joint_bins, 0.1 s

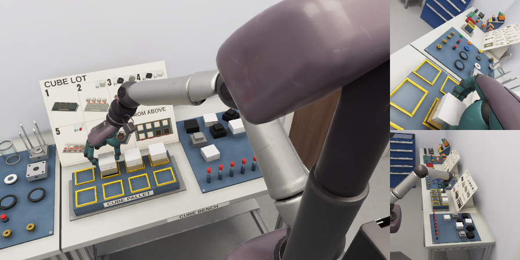R joints -17 48 24 67 20 49 -70, 539 407 900, -1 1 -100, -1 100 1, 45, tips 15 15 124, 24 75 125, 6 75 125, -10 43 56, -22 42 51. Torso joints 586. Base. Camera -199 336 1602, 72 -22 -65, -31 -95 -2

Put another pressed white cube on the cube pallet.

128 129 128 128 128 126 127 80 127 123 129 129 130 129 128 129 129 128 128 128 128 128 128 128 128 128 128
